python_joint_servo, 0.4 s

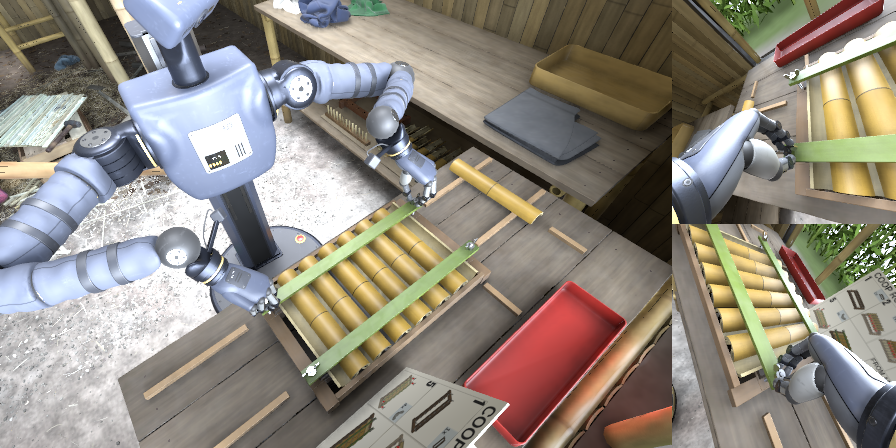R joints 90 52 -94 128 64 -57 41, 449 -93 870, 0 0 -100, 74 68 0, 9, tips 15 34 124, 24 58 126, 6 57 125, -10 43 56, -22 42 51. L joints 14 75 -11 138 46 -94 75, 417 360 870, 0 0 -100, -87 -50 0, 10, tips 16 -33 124, 24 -58 126, 7 -58 125, -10 -43 56, -22 -42 51. Torso joints 580. Base. Camera 840 -104 1552, -55 29 -79, 54 84 -7
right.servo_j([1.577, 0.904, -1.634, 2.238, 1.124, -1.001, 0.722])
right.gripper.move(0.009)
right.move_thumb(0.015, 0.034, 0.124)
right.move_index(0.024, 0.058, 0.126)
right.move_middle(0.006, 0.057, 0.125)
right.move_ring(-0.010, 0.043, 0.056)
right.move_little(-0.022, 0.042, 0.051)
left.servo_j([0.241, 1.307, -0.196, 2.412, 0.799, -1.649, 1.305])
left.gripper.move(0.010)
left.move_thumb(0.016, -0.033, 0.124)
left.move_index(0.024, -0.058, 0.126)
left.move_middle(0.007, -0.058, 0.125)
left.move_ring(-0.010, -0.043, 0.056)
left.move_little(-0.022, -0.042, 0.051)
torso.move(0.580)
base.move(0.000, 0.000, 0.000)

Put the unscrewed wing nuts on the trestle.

right.servo_j([1.622, 0.918, -1.639, 2.208, 1.267, -0.949, 0.527])
right.gripper.move(0.000)
right.move_thumb(0.015, 0.043, 0.121)
right.move_index(0.023, 0.052, 0.124)
right.move_middle(0.006, 0.053, 0.123)
right.move_ring(-0.011, 0.043, 0.056)
left.servo_j([0.497, 1.156, -0.400, 2.393, 0.716, -1.978, 1.522])
left.gripper.move(0.000)
left.move_thumb(0.017, -0.042, 0.121)
left.move_index(0.023, -0.053, 0.124)
left.move_middle(0.006, -0.053, 0.123)
left.move_little(-0.021, -0.041, 0.052)
